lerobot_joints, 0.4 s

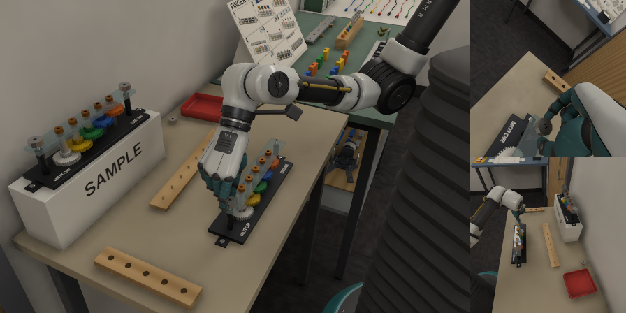R joints 15 7 94 29 -79 -36, 503 -210 87, 0 -1 -100, 79 61 -1, 12, tips 12 31 123, 16 70 124, 6 45 62, -10 43 56, -22 42 51. Torso joints 450. Base. Camera 765 300 608, -38 -71 -59, -88 47 0
{"j1.pos": 15.1, "j2.pos": 7.3, "j3.pos": 94.1, "j4.pos": 28.8, "j5.pos": -79.1, "j6.pos": -36.0, "grip.pos": 12, "thumb_x.pos": 11.6, "thumb_y.pos": 30.7, "thumb_z.pos": 123.4, "index_x.pos": 16.1, "index_y.pos": 70.0, "index_z.pos": 124.4, "middle_x.pos": 6.3, "middle_y.pos": 45.1, "middle_z.pos": 62.4, "ring_x.pos": -9.8, "ring_y.pos": 42.9, "ring_z.pos": 56.1, "little_x.pos": -21.6, "little_y.pos": 41.6, "little_z.pos": 50.7, "t1.pos": 450.3, "forward.pos": 0.0, "left.pos": 0.0, "turn_left.pos": 0.0}

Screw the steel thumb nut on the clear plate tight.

{"j1.pos": 16.2, "j2.pos": 7.0, "j3.pos": 93.0, "j4.pos": 29.7, "j5.pos": -79.5, "j6.pos": -37.4, "grip.pos": 10, "thumb_x.pos": 10.6, "thumb_y.pos": 30.7, "thumb_z.pos": 124.4, "index_x.pos": 16.1, "index_y.pos": 65.9, "index_z.pos": 124.3, "middle_x.pos": 6.4, "middle_y.pos": 44.3, "middle_z.pos": 62.9, "ring_x.pos": -9.9, "ring_y.pos": 42.7, "ring_z.pos": 56.0, "little_x.pos": -20.9, "little_y.pos": 40.8, "little_z.pos": 51.3, "t1.pos": 450.3, "forward.pos": 0.0, "left.pos": 0.0, "turn_left.pos": 0.0}
